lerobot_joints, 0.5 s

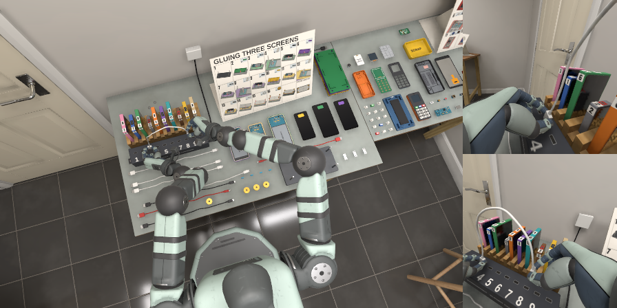R joints 113 15 49 85 13 4 1, 625 37 157, 0 64 -77, 100 0 0, 2, tips 13 29 105, 13 50 105, 6 37 55, -8 35 49. L joints 106 -15 20 84 72 19 124, 626 203 83, 86 5 -51, 3 -100 -6, 4, tips 14 -28 104, 17 -50 106, 6 -38 53, -8 -36 47. Torso joints 698. Base. Camera 219 14 1253, 25 -9 -96, -28 -96 2
{"right_j1.pos": 113.2, "right_j2.pos": 15.3, "right_j3.pos": 49.3, "right_j4.pos": 84.5, "right_j5.pos": 13.4, "right_j6.pos": 4.3, "right_j7.pos": 1.0, "right_grip.pos": 2, "right_thumb_x.pos": 12.7, "right_thumb_y.pos": 29.4, "right_thumb_z.pos": 104.8, "right_index_x.pos": 13.4, "right_index_y.pos": 50.3, "right_index_z.pos": 105.3, "right_middle_x.pos": 5.7, "right_middle_y.pos": 37.2, "right_middle_z.pos": 54.9, "right_ring_x.pos": -8.1, "right_ring_y.pos": 35.1, "right_ring_z.pos": 48.9, "left_j1.pos": 106.2, "left_j2.pos": -14.7, "left_j3.pos": 19.8, "left_j4.pos": 83.5, "left_j5.pos": 71.9, "left_j6.pos": 19.4, "left_j7.pos": 123.6, "left_grip.pos": 5, "left_thumb_x.pos": 13.5, "left_thumb_y.pos": -27.8, "left_thumb_z.pos": 104.2, "left_index_x.pos": 17.3, "left_index_y.pos": -50.4, "left_index_z.pos": 105.9, "left_middle_x.pos": 5.6, "left_middle_y.pos": -37.7, "left_middle_z.pos": 52.9, "left_ring_x.pos": -8.1, "left_ring_y.pos": -35.8, "left_ring_z.pos": 46.6, "t1.pos": 697.7, "forward.pos": 0.0, "left.pos": 0.0, "turn_left.pos": 0.0}

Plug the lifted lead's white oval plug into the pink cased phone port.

{"right_j1.pos": 113.2, "right_j2.pos": 15.3, "right_j3.pos": 49.3, "right_j4.pos": 84.5, "right_j5.pos": 13.3, "right_j6.pos": 4.3, "right_j7.pos": 1.0, "right_grip.pos": 1, "right_thumb_x.pos": 13.8, "right_thumb_y.pos": 34.3, "right_thumb_z.pos": 103.3, "right_index_x.pos": 13.5, "right_index_y.pos": 44.8, "right_index_z.pos": 103.2, "right_middle_x.pos": 5.6, "right_middle_y.pos": 37.2, "right_middle_z.pos": 55.1, "right_ring_x.pos": -8.1, "right_ring_y.pos": 35.1, "right_ring_z.pos": 48.8, "left_j1.pos": 105.8, "left_j2.pos": -14.8, "left_j3.pos": 19.6, "left_j4.pos": 83.0, "left_j5.pos": 71.9, "left_j6.pos": 19.5, "left_j7.pos": 123.6, "left_grip.pos": 0, "left_thumb_x.pos": 15.4, "left_thumb_y.pos": -37.1, "left_thumb_z.pos": 101.4, "left_index_x.pos": 14.7, "left_index_y.pos": -41.3, "left_index_z.pos": 102.6, "left_middle_x.pos": 5.6, "left_middle_y.pos": -37.7, "left_middle_z.pos": 51.9, "left_ring_x.pos": -8.1, "left_ring_y.pos": -35.8, "left_ring_z.pos": 46.5, "t1.pos": 697.7, "forward.pos": -0.2, "left.pos": 0.3, "turn_left.pos": 0.0}
